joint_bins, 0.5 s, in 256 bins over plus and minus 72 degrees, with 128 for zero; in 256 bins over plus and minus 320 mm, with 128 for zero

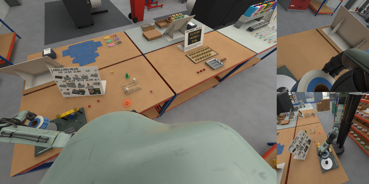R joints -56 38 78 -23 -87 34, 531 550 201, 0 -1 -100, 96 28 -1, 104, tips 19 -7 149, 30 116 150, 8 117 150, -13 52 67. Torso joints 755. Base. Head -26 59. Camera 91 -29 859, 45 -23 -86, -45 -89 0

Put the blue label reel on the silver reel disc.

122 137 101 125 142 140 197 128 128 128 128 128 128 128 128 128 128 128 128 128 128 128 128 128 128
